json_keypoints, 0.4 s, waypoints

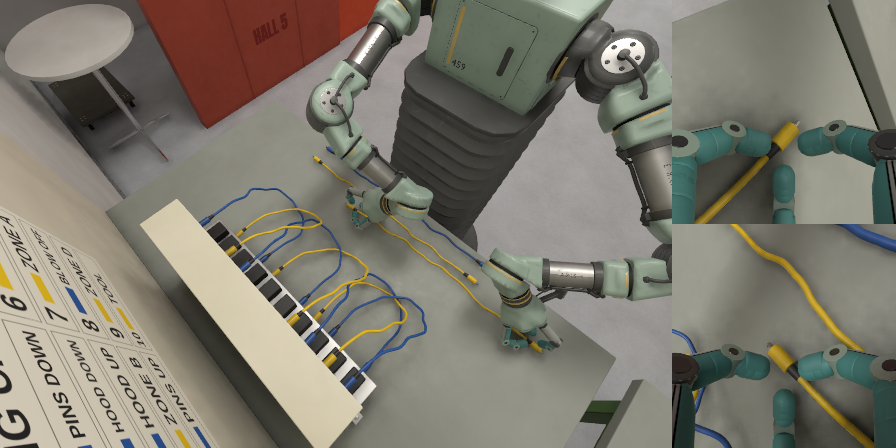R 391 -83 21, 10 -66 -74, -11 73 -67, 25, tips 0 -21 133, 18 10 132, -18 10 132. L 365 472 20, 1 67 -74, 2 74 67, 25, tips 0 20 133, 17 -10 133, -18 -10 132. Base. Camera 761 253 839, -31 -36 -88, -71 70 -3
{"right": {"points": [378.6, -3.4, 110.0, 393.3, -99.6, 36.2, 388.1, -66.5, 5.9], "thumb": [0.0, -20.6, 132.7], "index": [17.8, 10.3, 132.2], "middle": [-17.8, 10.4, 132.3]}, "left": {"points": [363.0, 391.5, 109.0, 365.2, 488.4, 34.9, 364.4, 455.3, 5.0], "thumb": [0.0, 20.4, 132.7], "index": [17.2, -9.9, 132.6], "middle": [-17.8, -10.3, 132.4]}, "base": [0.0, 0.0, 0.000]}

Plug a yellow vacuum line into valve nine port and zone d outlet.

{"right": {"points": [378.9, -6.8, 94.1, 393.4, -102.2, 19.6, 388.6, -70.8, -9.2], "thumb": [0.0, -17.7, 132.8], "index": [15.9, 9.1, 132.5], "middle": [-16.0, 9.1, 132.6]}, "left": {"points": [362.4, 394.0, 93.9, 365.0, 489.9, 18.8, 364.2, 458.6, -9.4], "thumb": [0.0, 18.0, 132.7], "index": [15.3, -8.9, 132.7], "middle": [-15.7, -9.3, 132.4]}, "base": [0.0, 0.1, 0.000]}
